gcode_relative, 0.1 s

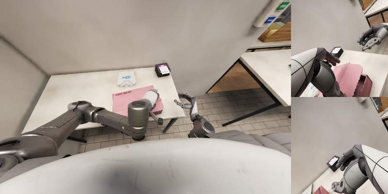R 416 -269 165, 71 65 -27, 69 -72 6, 40, tips 14 23 134, 25 79 135, 7 79 135, -11 79 131. L 371 -87 211, 16 -9 -98, -85 49 -18, 103, tips 9 7 134, 25 -111 135, 7 -112 136, -11 -113 132. Base. Camera 118 -8 723, 51 -7 -86, -13 -99 0

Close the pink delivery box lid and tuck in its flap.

T1 G91 G1 X7.3 Y-3.3 Z3.0 A-2.0 B-0.7 C3.0 S46.0
T2 G91 G1 X0.1 Y-0.5 Z-0.1 A0.0 B0.0 C0.0 S102.4
